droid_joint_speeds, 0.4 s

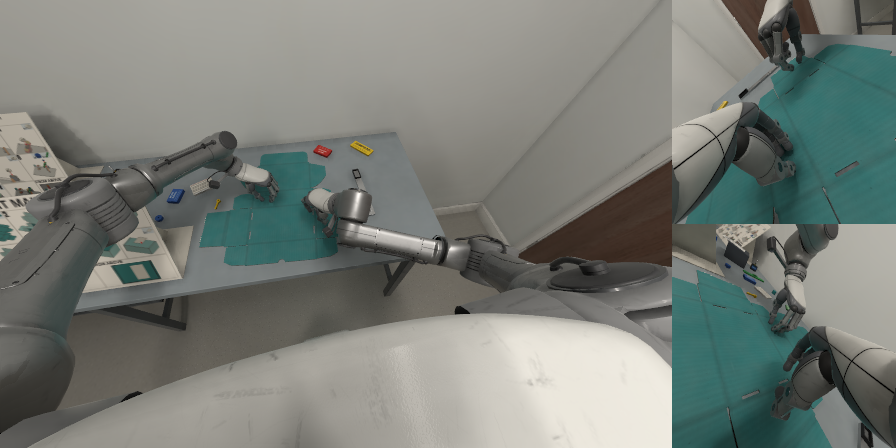R joints 22 32 -56 114 6 -56 40, 561 -48 47, 18 11 -98, 81 54 21, 14, tips 16 29 123, 18 72 123, 7 47 80, -11 43 71. L joints 63 31 -71 58 113 -59 -75, 696 111 19, -1 -1 -100, 13 99 -1, 16, tips 16 -35 134, 25 -67 135, 6 -66 135, -11 -67 131. Torso joints 817. Base. Head -13 58. Camera 124 -17 681, 52 -12 -85, -23 -97 0

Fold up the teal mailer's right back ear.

[0.52, 0.43, -0.29, -0.30, 1.11, 0.76, -0.74, 0.86, 0.000, 0.000, 0.000, 0.000, 0.000, 0.000, 0.000, 0.000, 0.000, 0.000, 0.000, 0.000, -0.02, -0.11, 0.05, -0.23, 0.00, -0.06, -0.13, 0.84, 0.000, 0.000, 0.000, 0.000, 0.000, 0.000, 0.000, 0.000, 0.000, 0.000, 0.000, 0.000, -0.001, 0.000, 0.000, 0.000, 0.00, 0.00]
